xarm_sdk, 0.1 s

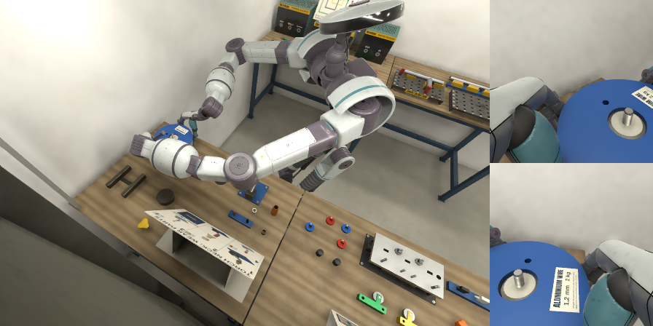R 721 -163 62, 32 23 -92, 56 -83 -1, 96, tips 3 2 151, 24 125 153, 5 112 154. L 858 -67 67, -33 -22 -92, -59 81 1, 88, tips 6 -5 152, 25 -121 153, 6 -106 154. Base. Camera 610 757 1000, -15 -58 -80, -98 17 6
right.set_servo_cartesian([721.0, -162.6, 62.3, -179.2, -23.4, 33.9])
right.set_gripper_position(685)
right.move_thumb(2.6, 2.4, 150.7)
right.move_index(23.6, 125.2, 152.5)
right.move_middle(5.1, 112.1, 154.4)
left.set_servo_cartesian([857.5, -67.3, 67.2, 179.3, -23.4, -143.8])
left.set_gripper_position(627)
left.move_thumb(5.9, -5.3, 152.3)
left.move_index(24.9, -120.8, 153.3)
left.move_middle(5.7, -106.1, 153.8)
base.move(0.0, 0.0, 0.0)

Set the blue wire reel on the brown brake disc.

right.set_servo_cartesian([704.6, -173.4, 69.0, -180.2, -24.1, 35.5])
right.set_gripper_position(681)
right.move_thumb(-5.8, 2.5, 148.7)
right.move_index(20.7, 126.5, 152.0)
right.move_middle(4.0, 115.0, 154.3)
left.set_servo_cartesian([876.2, -57.0, 69.8, 180.2, -23.9, -144.7])
left.set_gripper_position(686)
left.move_thumb(1.4, 0.5, 150.5)
left.move_index(21.8, -126.0, 152.3)
left.move_middle(4.4, -112.4, 154.9)
